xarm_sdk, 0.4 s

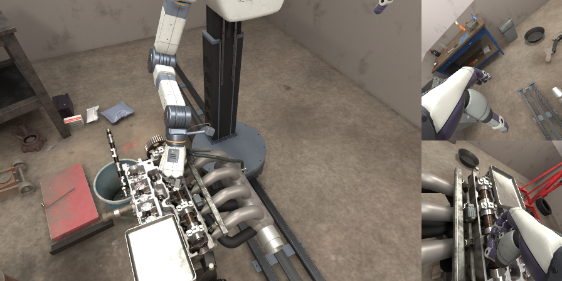R 433 -443 738, 0 0 -100, 82 -57 0, 2, tips 16 33 106, 19 56 107, 6 43 64, -9 41 58, -22 41 52. L 626 -11 1258, 0 0 -100, -100 0 0, 96, tips 15 12 123, 21 -106 124, 4 -106 125, -13 -107 122, -28 -104 102. Base. Camera 921 -562 1474, -61 29 -74, 44 90 -1
right.set_servo_cartesian([433.3, -442.8, 737.8, 179.9, 0.2, 54.9])
right.set_gripper_position(16)
right.move_thumb(15.8, 32.9, 106.2)
right.move_index(18.6, 56.4, 107.4)
right.move_middle(6.2, 43.1, 64.1)
right.move_ring(-9.1, 40.5, 57.6)
right.move_little(-21.9, 40.5, 52.0)
left.set_servo_cartesian([625.7, -11.3, 1257.9, 179.9, -0.1, -90.0])
left.set_gripper_position(850)
left.move_thumb(15.0, 12.0, 123.1)
left.move_index(21.1, -105.6, 124.2)
left.move_middle(4.0, -106.2, 125.3)
left.move_ring(-12.6, -106.9, 121.5)
left.move_little(-28.2, -104.4, 102.2)
base.move(0.0, 0.0, 0.0)

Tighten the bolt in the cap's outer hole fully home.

right.set_servo_cartesian([434.8, -441.4, 736.8, 180.2, -0.3, 100.3])
right.set_gripper_position(32)
right.move_thumb(17.0, 33.2, 106.2)
right.move_index(18.4, 60.4, 107.9)
right.move_middle(6.1, 43.0, 69.1)
right.move_ring(-10.1, 39.5, 59.7)
right.move_little(-20.9, 39.5, 56.0)
left.set_servo_cartesian([624.9, -12.9, 1258.3, 180.0, 0.0, -90.0])
base.move(0.1, -0.1, 0.0)
